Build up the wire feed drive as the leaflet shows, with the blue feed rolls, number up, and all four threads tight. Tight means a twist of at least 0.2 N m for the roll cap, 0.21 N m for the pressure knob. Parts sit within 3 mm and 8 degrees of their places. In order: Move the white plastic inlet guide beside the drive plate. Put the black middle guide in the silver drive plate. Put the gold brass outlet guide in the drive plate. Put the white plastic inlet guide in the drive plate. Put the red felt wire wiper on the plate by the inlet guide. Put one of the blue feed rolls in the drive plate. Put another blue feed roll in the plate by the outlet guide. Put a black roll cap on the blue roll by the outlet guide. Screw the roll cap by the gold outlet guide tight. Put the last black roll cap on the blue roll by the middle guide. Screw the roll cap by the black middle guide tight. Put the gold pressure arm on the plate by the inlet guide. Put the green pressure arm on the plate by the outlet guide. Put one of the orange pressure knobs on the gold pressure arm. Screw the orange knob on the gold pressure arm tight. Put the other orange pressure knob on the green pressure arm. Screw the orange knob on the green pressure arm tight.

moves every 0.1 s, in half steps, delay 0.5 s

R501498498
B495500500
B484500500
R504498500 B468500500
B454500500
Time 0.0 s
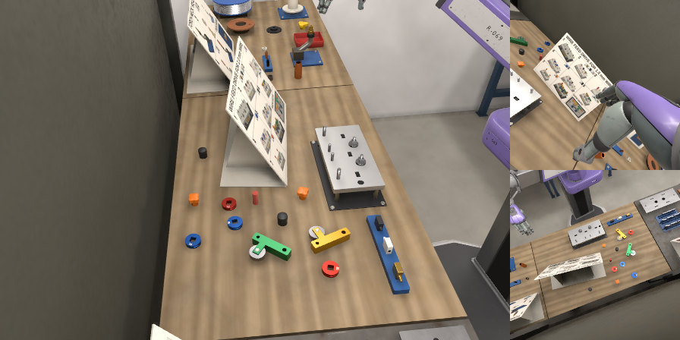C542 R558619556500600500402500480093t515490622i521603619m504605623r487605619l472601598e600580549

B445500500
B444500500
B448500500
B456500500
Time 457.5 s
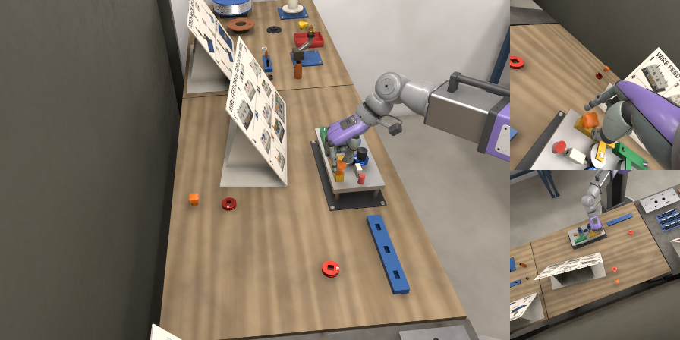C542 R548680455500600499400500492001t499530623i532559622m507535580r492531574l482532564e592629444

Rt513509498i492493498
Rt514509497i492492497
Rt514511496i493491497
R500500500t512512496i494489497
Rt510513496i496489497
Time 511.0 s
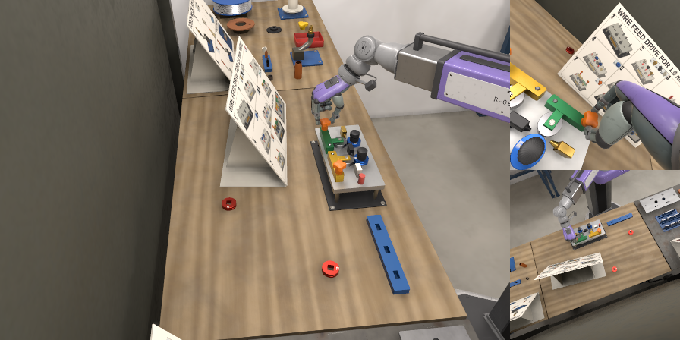C542 R544680503500600500400500492011t513524622i515567623m507535580r492531574l483532564e588628491

Rt487509500i512493500
Rt495509499i504491499
Rt504511499i497489498
Rt509512498i493488497
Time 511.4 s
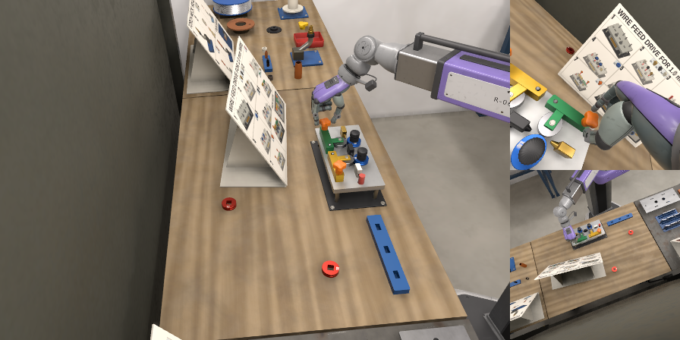C542 R544680503500600500400500492016t508521622i522570623m507535580r492531574l483532564e588628490

Rt511508500
Rt510507499i494492498
Rt511506499i494492498
Rt512507498i493492498
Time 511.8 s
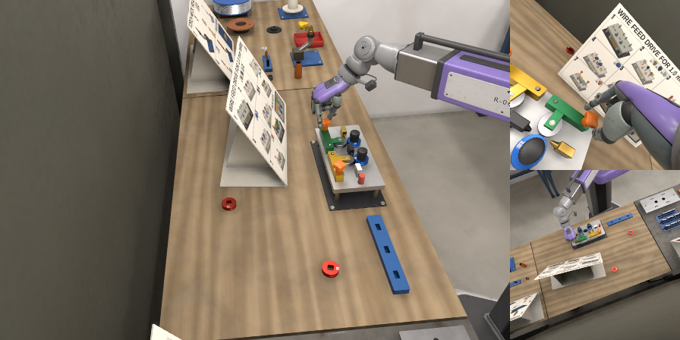C542 R544680503500600500400500492000t498532622i531559622m507535580r492531574l483532564e588628491

Rt513507498i493492498
Rt513508497i492492497
R501500498t513510497i493491497
Rt512511496i494490497
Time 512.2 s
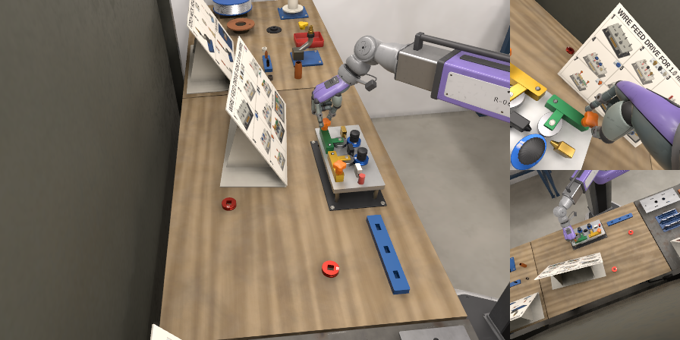C542 R544680503500600500400500492001t500531622i529560622m507535580r492531574l483532564e588628491

Rt511512496
Rt506500500i497501500
Rt504498500i499504500
Rt502496500i499505500
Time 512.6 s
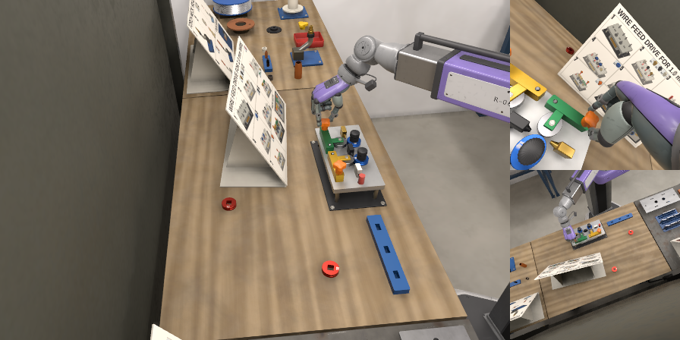C542 R544680503500600500400500492009t507526622i520565623m507535580r492531574l483532564e588628491

Rt498497500i503503500
Rt490500500i509500500
Rt485505500i515495500
Rt484509500i514492500
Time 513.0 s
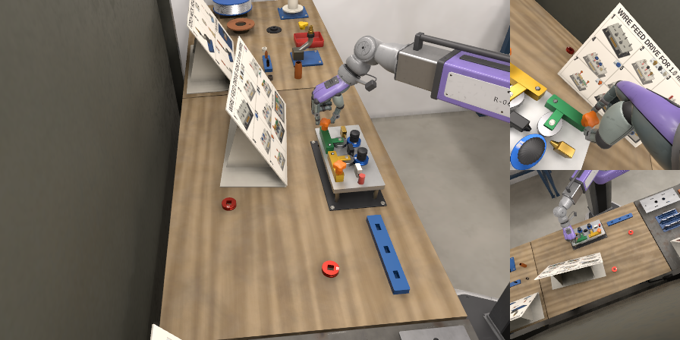C542 R544680503500600500400500492013t514523622i515568623m507535580r492531574l483532564e588628491

Rt492509499i508492499
Rt501510499i499490498
Rt508512499i494488498
Rt510511498i493489497
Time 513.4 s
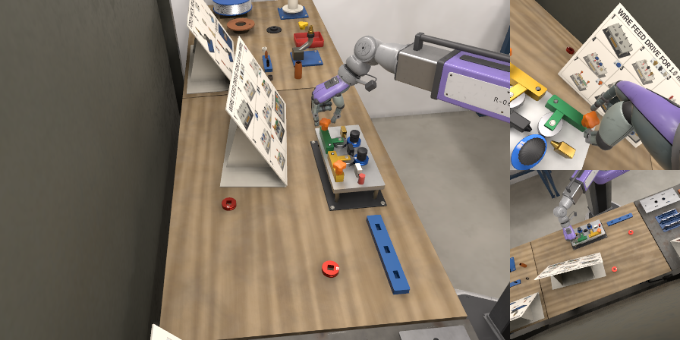C542 R544680503500600500400500492014t505522622i525569623m507535580r492531574l483532564e588628490

Rt510507499i494492498
Rt511507499
Rt512507499i494493498
Rt512507498i493493498
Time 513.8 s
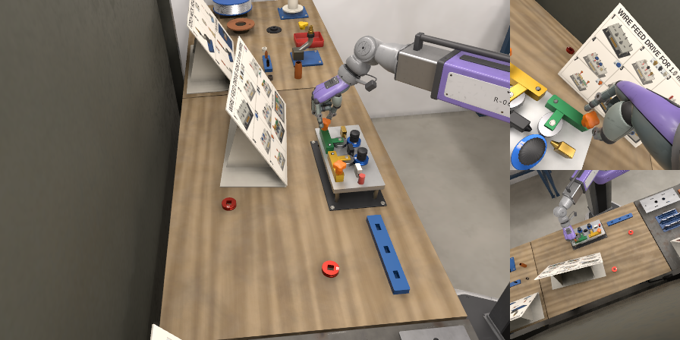C542 R544680503500600500400500492000t498532622i531559622m507535580r492531574l483532564e588628490

Rt513508497i492492497
Rt513509497i492492497
Rt513511496
Ri495489498
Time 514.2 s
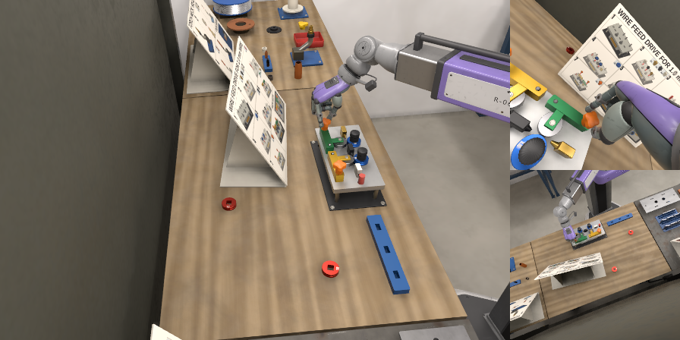C542 R544680503500600500400500492002t501530622i528560622m507535580r492531574l483532564e588628490

Rt509513497
Rt504498500i498502500
Rt502496500i500505500
Rt500496499i502505500
